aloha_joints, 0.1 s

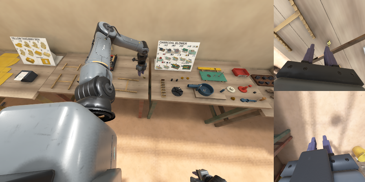R joints 59 10 -80 42 -68 -23 115, 555 -130 771, 0 -1 -100, 0 -100 1, 24. L joints 26 98 -61 83 -56 11 28, 264 698 922, 0 -1 -100, 79 61 -1, 34. Torso joints 489. Base. Head 85 58. Camera 166 69 1608, 5 53 -85, 100 -9 0
[0.459, 1.709, -1.069, 1.446, -0.984, 0.200, 0.492, 0.36, 1.022, 0.182, -1.390, 0.738, -1.194, -0.407, 1.999, 0.25, 0.489, 0.000, 0.000, 0.000, 1.482, 1.011]

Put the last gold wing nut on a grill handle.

[0.474, 1.580, -1.008, 1.271, -1.060, 0.162, 0.484, 0.39, 1.022, 0.182, -1.390, 0.738, -1.194, -0.407, 1.998, 0.25, 0.489, 0.000, 0.000, 0.000, 1.481, 1.011]
